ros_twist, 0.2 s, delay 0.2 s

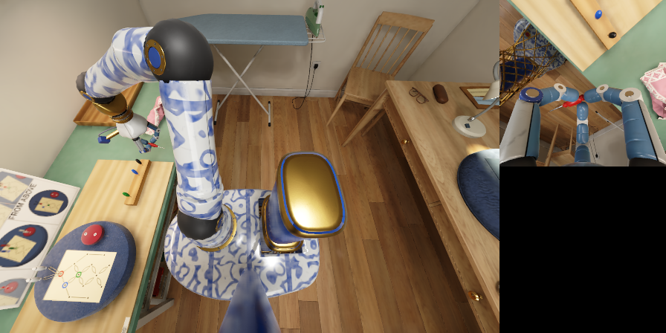R 309 -294 983, 0 0 -100, 22 -98 0, 11, tips 0 -15 133, 10 5 132, -13 7 133. Base. Head -92 63. Camera -62 88 1524, -1 -45 -89, -100 3 0

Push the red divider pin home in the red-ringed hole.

twist: {linear: {x: 0.121, y: 0.165, z: -0.001}, angular: {x: 0.03, y: -0.02, z: 0.14}}
gripper: {position: 0.000}
thumb: {thumb_x: 0.000, thumb_y: 0.000, thumb_z: 0.000}
index: {index_x: 0.000, index_y: 0.000, index_z: 0.000}
middle: {middle_x: 0.000, middle_y: 0.000, middle_z: 0.000}
cmd_vel: {linear: {x: 0.000, y: 0.000}, angular: {z: 0.00}}
head: {pan: 0.00, tilt: 0.00}
